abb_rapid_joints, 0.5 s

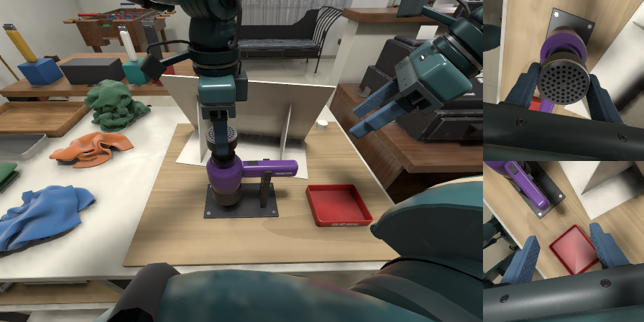R joints 44 134 -29 132 -37 60 -32, 294 -336 269, 38 33 -86, 65 -76 -1, 64. L joints 139 -11 -120 79 -31 73 139, 384 -105 233, 0 1 -100, 96 -28 0, 56. Torso joints 320. Base. Camera 105 -31 452, 66 -27 -70, -38 -93 0
T_ROB_R: MoveAbsJ [43.7,133.6,-28.9,131.7,-36.6,59.7,-32.1], vmax, fine, tool0;
T_ROB_R: g_MoveTo 63.7;
T_ROB_L: MoveAbsJ [139.1,-10.8,-120.4,79.1,-31.3,72.7,139.5], vmax, fine, tool0;
T_ROB_L: g_MoveTo 56.1;
Set_torso [320.3];
Set_base [0.0,0.0,0.0];

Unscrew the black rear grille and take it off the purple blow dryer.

T_ROB_L: MoveAbsJ [139.9,-10.6,-119.5,77.1,-30.7,75.4,138.7], vmax, fine, tool0;
T_ROB_L: g_MoveTo 46.6;
